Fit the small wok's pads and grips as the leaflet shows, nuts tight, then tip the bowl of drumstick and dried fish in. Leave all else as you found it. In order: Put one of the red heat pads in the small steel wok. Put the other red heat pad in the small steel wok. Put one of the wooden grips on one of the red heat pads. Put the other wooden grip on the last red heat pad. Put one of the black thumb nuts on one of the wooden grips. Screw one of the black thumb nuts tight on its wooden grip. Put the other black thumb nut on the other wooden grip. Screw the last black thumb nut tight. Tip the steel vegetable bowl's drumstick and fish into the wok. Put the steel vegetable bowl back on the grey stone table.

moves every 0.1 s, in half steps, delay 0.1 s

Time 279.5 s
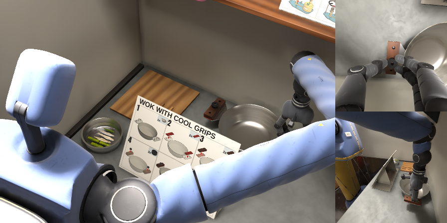C547 R608855546500600500417500556017t500480677i515519678m485520678e606728445

R497500499
R497500499
R497500499
R497500499
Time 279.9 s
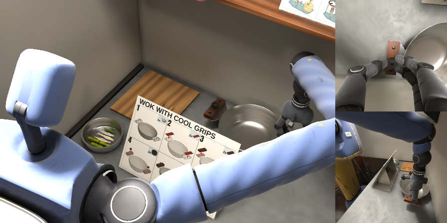C547 R608855546500600500417500556017t500480677i515519678m485520678e606729445

hold
R496500497
R496500497
R497500499
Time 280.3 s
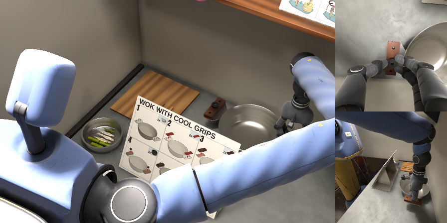C547 R608856546500600500417500556017t500480677i515519678m485520678e606729445

R497500499
hold
R496498497
R496498497
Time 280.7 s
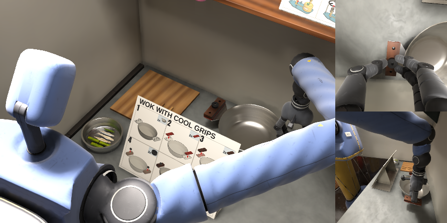C547 R608857546500600500417500556017t500480677i515519678m485520678e606729445

R497500499
R497496499
hold
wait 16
R497496499500506500500
